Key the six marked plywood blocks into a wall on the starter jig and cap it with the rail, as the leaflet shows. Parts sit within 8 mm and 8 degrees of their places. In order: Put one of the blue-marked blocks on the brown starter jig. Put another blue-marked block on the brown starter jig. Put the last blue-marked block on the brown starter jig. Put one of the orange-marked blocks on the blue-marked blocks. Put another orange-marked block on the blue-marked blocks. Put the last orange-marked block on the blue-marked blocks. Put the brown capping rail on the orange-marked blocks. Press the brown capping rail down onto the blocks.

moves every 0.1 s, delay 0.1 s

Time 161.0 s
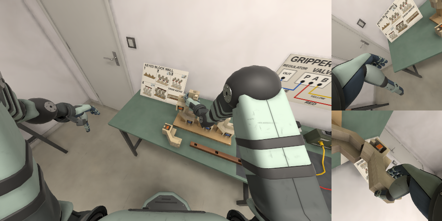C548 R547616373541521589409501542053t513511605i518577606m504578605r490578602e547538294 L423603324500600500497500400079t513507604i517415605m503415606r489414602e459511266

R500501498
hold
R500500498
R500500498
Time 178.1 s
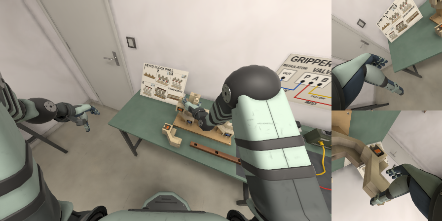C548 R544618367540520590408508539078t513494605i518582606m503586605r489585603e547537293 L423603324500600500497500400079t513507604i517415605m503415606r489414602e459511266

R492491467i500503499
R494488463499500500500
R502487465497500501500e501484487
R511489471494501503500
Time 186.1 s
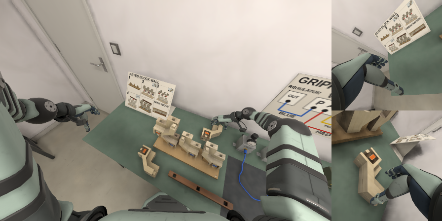C548 R596664356501600502410500544077t513494605i518582606m503585605r489585603e599580293 L423603324500600500497500400079t513507604i517415605m503415606r489414602e458511266

hold
R499501498
R500504498
R500508498
R501509498
R501511498
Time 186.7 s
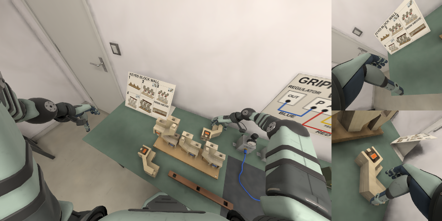C548 R596667356501600502410500544077t513494605i518582606m503585605r489585603e600583293 L423603324500600500497500400079t513507604i517415605m503415606r489414602e458511266

R501512497
R500513497
R499512498
R499512499
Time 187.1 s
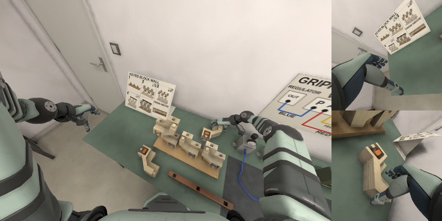C548 R597672355501600502410500544077t513494605i518582606m503585605r489585603e600590292 L423603324500600500497500400079t513507604i517415605m503415606r489414602e458511266

R500512499
R500510499
R499508499
R499505498499500500500
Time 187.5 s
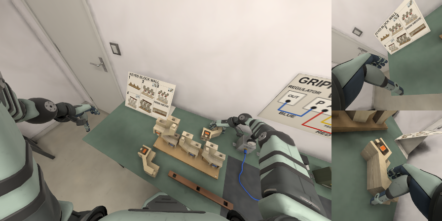C548 R597677355501600502410500544077t513494605i518582606m503585605r489585603e599597290 L423603324500600500497500400079t513507604i517415605m503415606r489414602e458511266

R498503498
hold
hold
hold
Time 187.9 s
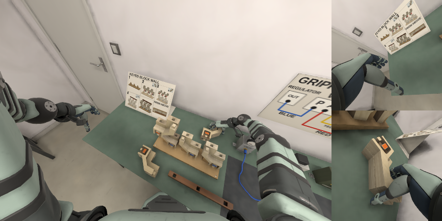C548 R597679355500600501410500544077t513494605i518582606m503585605r489585603e599598290 L423603324500600500497500400079t513507604i517415605m503415606r489414602e458511266

R499499499i500502499m500497500r500498500
R499499500i500500499m500496500r500496500
R499499500i500500499m500496500
Ri500506499m500495500r500496500
Rm500495500r500496500
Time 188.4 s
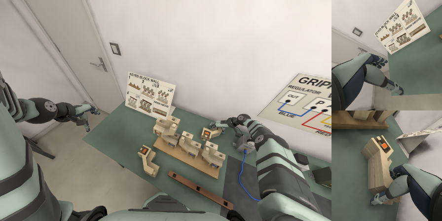C548 R597679356500600501410500544075t513493604i518581607m503580605r489581603e598599290 L423603324500600500497500400079t513507604i517415605m503415606r489414602e458511266

Rm500495500r500496500
Rm500495500r500496500
Rm500495500r500496500
Rt500508502i500498501m500498500r500499500
Rt500509502i500497501
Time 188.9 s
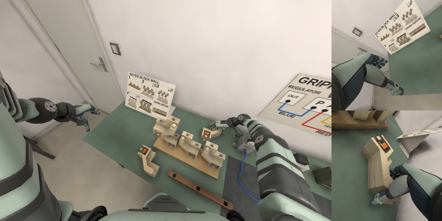C548 R597679356500600501410500544074t513493604i518586605m503576606r489576602e598599290 L423603324500600500497500400079t513507604i517415605m503415606r489414602e458511266

hold
Rt500504500m500497499r500499500
Rt500502500
hold
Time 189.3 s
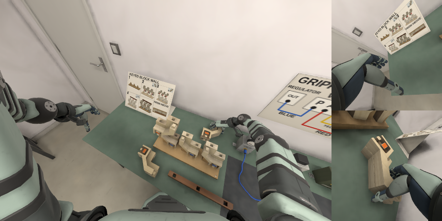C548 R597679356500600501410500544067t513500606i518583606m503577605r489577602e598600290 L423603324500600500497500400079t513507604i517415605m503415606r489414602e458511266

Rt499502500i500498500m500495500
R499498498t499504500
Rt500505500i500497500m500495500
Rt500506501i500497501m500493500r500499500
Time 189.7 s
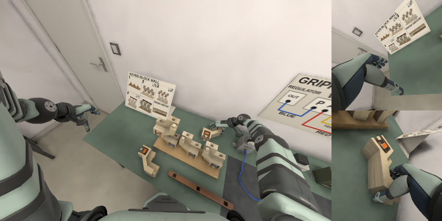C548 R597679356500600501410500544063t513502606i517580606m503575605r489576602e598599290 L423603324500600500497500400079t513507604i517415605m503415606r489414602e458511266

Rt500506500i500496500m500492499
Rt500507500i500496500m500491499r500499500
Rt500508500i500496500m500490499r500498500
R499498498t500509500i500497500m500489499
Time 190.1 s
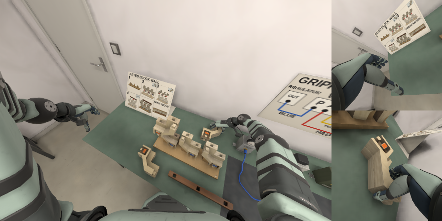C548 R597679356500600501410500544057t513506606i517576607m503575605r489576602e598599290 L423603324500600500497500400079t513507604i517415605m503415606r489414602e458511266

Rt500511499i500496500m500488498r500498500
Rt500512499i500495500r500497500
Rt500514499i500495500m501487498
Rt500517498i500494499m501486498
Rt499519498i500493500r500497500
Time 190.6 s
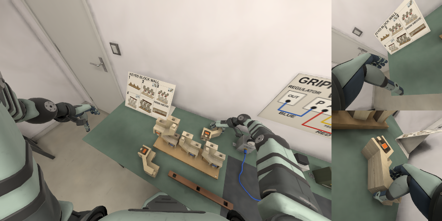C548 R597679356500600501410500544054t513506605i517573606m503572606r489573602e598599290 L423603324500600500497500400079t513507604i517415605m503415606r489414602e458511266

Rt499521498i500492500m500485498
Rt499523497i500491500m500484498
hold
R499498498t500525496i500490499r500497500
Rt500527496i500489500m501484497
hold
Rt500529495i500488499m501483496r501496500
hold
Rt500531494i500487499
Rt500533494
hold
Rt500535493i499485499m500482496
hold
Rt501537492i500484499m500481496r500495499
Rt501538491i500483499
hold
Rt501540490i500482499m501480496r500495500
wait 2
R499496498
R499494498
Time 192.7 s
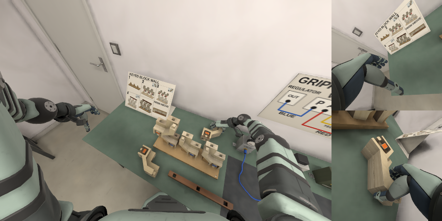C548 R597679356500600501410500544054t513506605i518572606m503572606r489573602e598599290 L423603324500600500497500400079t513507604i517415605m503415606r489414602e458511266

R499492499
R498490500
R498488499
R498487498
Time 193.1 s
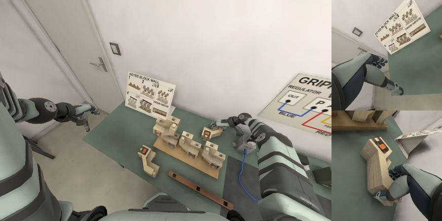C548 R597676356501600501410500544054t513506605i518572606m503572606r489573602e599595291 L423603324500600500497500400079t513507604i517415605m503415606r489414602e458511266

R498487498
R498489497
R498492497
R498494498
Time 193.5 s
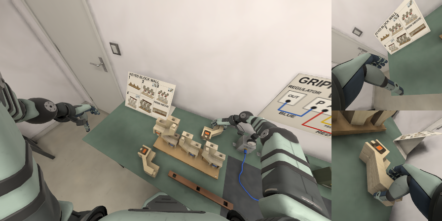C548 R597672356501600501410500544054t513506605i518572607m503572606r489572602e599590292 L423603324500600500497500400079t513507604i517415605m503415606r489414602e458511266

R498495498
hold
hold
hold
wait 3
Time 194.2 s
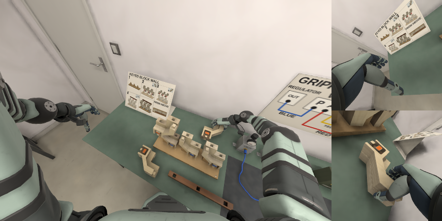C548 R597672356501600501410500544054t513506605i518572607m503572606r489572602e599590292 L423603324500600500497500400079t513507604i517415605m503415606r489414602e458511266

hold
R495495497502500499500
R495492495505500498500
R494487493508500497500
R495484491510500496500t501541489i499481498m501480495
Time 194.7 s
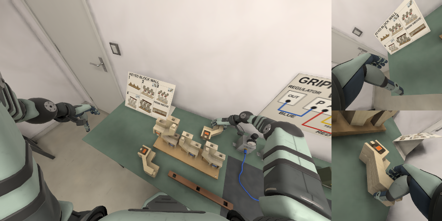C548 R596670354504600508410500545053t513506605i518572607m503572606r489572602e598580294 L423603324500600500497500400079t513507604i517415605m503415606r489414602e458511266

R494481490511500495500
R494480488512500494500
R493480489513500493500
R492480491513500493500
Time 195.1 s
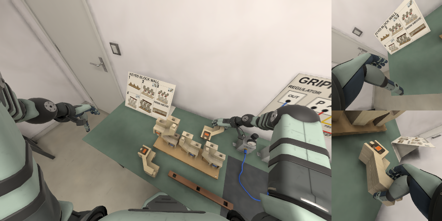C548 R594662351513596525411500545053t513506605i517572606m504572606r489572602e593563295 L423603324500600500497500400079t513507604i517415605m503415606r489414602e458511266

R491478493513500493500
R491476493513499494500
R491474495513499494500
R490472497513500494500
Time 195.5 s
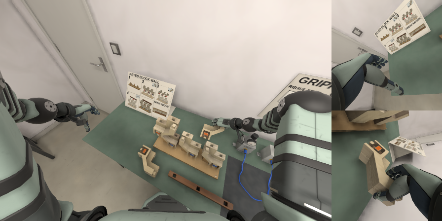C548 R591653350522587543410501544053t513506605i517572606m504572606r489572602e588551294 L423603324500600500497500400079t513507604i517415605m503415606r489414602e458511266

R488470499513500494500
R487470500512500494500
R487471502512499494500
R488473503511499495500
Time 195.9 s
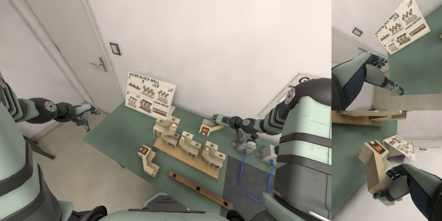C548 R587640351530575559410501544053t513506605i517572606m504572606r489572602e583542291 L423603324500600500497500400079t513507604i517415605m503415606r489414602e458511266

R488473505511499495500
R487471506512499495500
R486471506513499495500
R485472507512500495500
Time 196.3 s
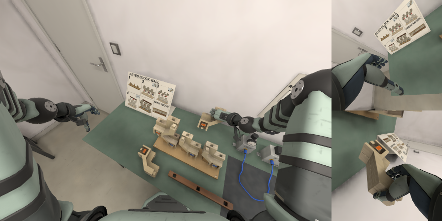C548 R582629354535561571410501543053t513506605i518572606m504572606r489572602e580536288 L423603324500600500497500400079t513507604i517415605m503415606r489414602e458511266

R484473507512500494500
R482474508512499494500
R481476510513499495500
R481479512513499495500
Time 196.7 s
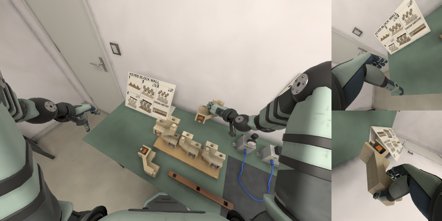C548 R575618359539544581410501543053t513506605i518572606m504572606r489572602e575532287 L423603324500600500497500400079t513507604i517415605m503415606r489414602e458511266

R481481513512500494500
R481482514512500495500
R482482512511499495500
R486484508509499496500
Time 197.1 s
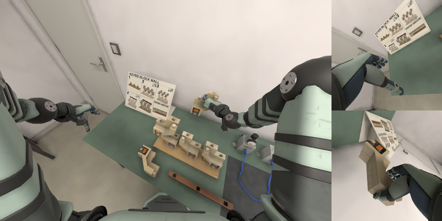C548 R567610365541527587410502543053t513506605i518572606m504572606r489573602e569532289 L423603324500600500497500400079t513507604i517415605m503415606r489414602e459511266

R491487505507500497500
R495491503505500499500
hold
R500497499501500500500
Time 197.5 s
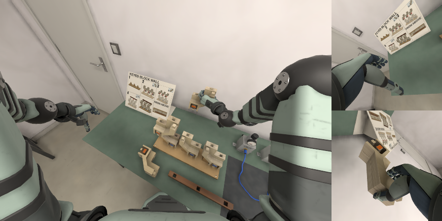C548 R565606367542519589410501543053t513506605i518572606m504572606r489573602e567532289 L423603324500600500497500400079t513507604i517415605m503415606r489414602e458511266

hold
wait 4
R501500499
hold
R501499499
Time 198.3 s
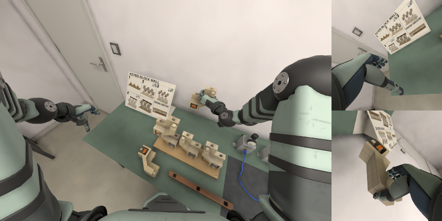C548 R565606368542519589410501543053t513506605i518572606m504572606r489573602e567532289 L423603324500600500497500400079t513507604i517415605m503415606r489414602e458511266

hold
Rt503540489
hold
B493501500
B482504500
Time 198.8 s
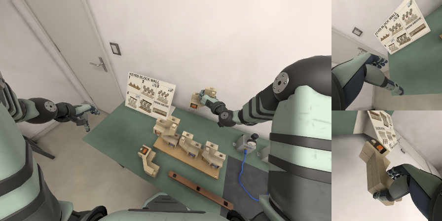C548 R565606368542519589410501543053t514506605i518572606m504572606r489572602e567532288 L423603324500600500497500400079t513507604i517415605m503415606r489414602e458511265

B469506500
B457509500
B447510500
B441512500
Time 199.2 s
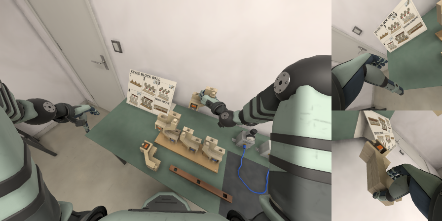C549 R565606366542519589410501543053t514506605i518572606m504572606r489572602e566531284 L423603323500600500497500400079t513507604i517415605m503415606r489414602e457511260

B438512500
B437513500
B440512501
B445511501
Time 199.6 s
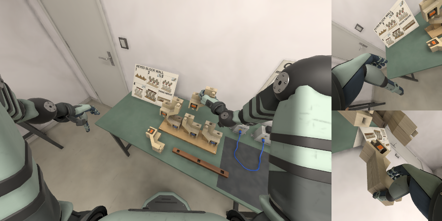C548 R565606368542519589410501543053t514506605i518572606m504572606r489572602e566532287 L423603324500600500497500400079t513507604i517415605m503415606r489414602e458511263

Rt500540489r501494500 B453509500
B463507500
B475505500
B488502500
